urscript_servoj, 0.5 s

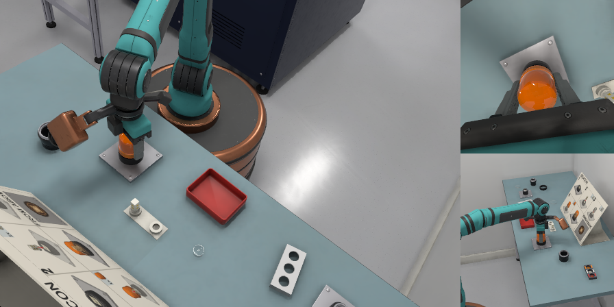R joints -36 1 102 0 77 36, 554 354 48, 0 0 -100, 2 100 0, 56. Camera 876 900 854, -49 -38 -78, -74 65 15
servoj([-0.6213, 0.0246, 1.7734, 0.0047, 1.3417, 0.6357])
rq_move(124)

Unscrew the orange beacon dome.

servoj([-0.6201, 0.0226, 1.7746, 0.0084, 1.3383, 0.1899])
rq_move(138)
